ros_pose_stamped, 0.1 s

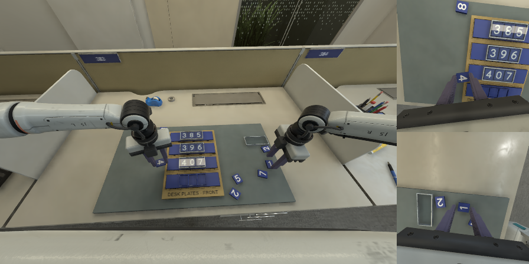R 398 -319 47, 0 0 -100, -100 0 0, 45. L 378 154 81, 0 0 -100, 29 -96 0, 37. Base. Head 0 52. Camera 145 0 572, 61 0 -79, 0 -100 0
right_pose: {position: {x: 0.3978, y: -0.3190, z: 0.0469}, orientation: {x: 0.709, y: -0.706, z: -0.001, w: 0.002}}
right_gripper: {position: 0.0445}
left_pose: {position: {x: 0.3784, y: 0.1541, z: 0.0811}, orientation: {x: -0.989, y: -0.149, z: -0.002, w: 0.000}}
left_gripper: {position: 0.0374}
base: {forward: 0.0000, left: 0.0000, turn_left: 0.000}
head: {pan: 0.001, tilt: 0.909}

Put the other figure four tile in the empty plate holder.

right_pose: {position: {x: 0.3981, y: -0.3190, z: 0.0473}, orientation: {x: 0.709, y: -0.705, z: -0.001, w: 0.002}}
left_pose: {position: {x: 0.3614, y: 0.1269, z: 0.0807}, orientation: {x: -0.941, y: -0.337, z: 0.002, w: 0.002}}
left_gripper: {position: 0.0335}
base: {forward: -0.0001, left: 0.0000, turn_left: 0.000}
